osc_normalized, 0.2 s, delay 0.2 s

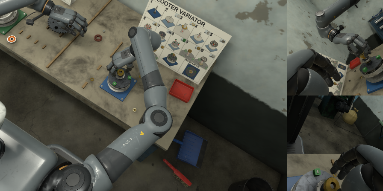R 574 -57 138, 0 -1 -100, -73 68 0, 45, tips 16 16 124, 26 77 125, 6 77 125, -13 40 67. L 599 191 185, 16 -51 -84, -25 81 -54, 31, tips 17 -23 123, 26 -70 124, 6 -71 125, -15 -71 121. Base. Camera 103 -277 1106, 41 7 -91, 52 -84 17

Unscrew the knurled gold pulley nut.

[0.001, 0.003, 0.000, 0.008, 0.001, -0.512, 0.07, 0.000, 0.000, 0.000, 0.000, 0.000, 0.000, 0.000, 0.000, 0.000, 0.000, 0.000, 0.000, 0.000, 0.000, 0.000, 0.000, 0.000, 0.000, 0.36, 0.000, 0.000, 0.000, 0.000, 0.000, 0.000, 0.000, 0.000, 0.000, 0.000, 0.000, 0.000, 0.000, 0.000, 0.000]
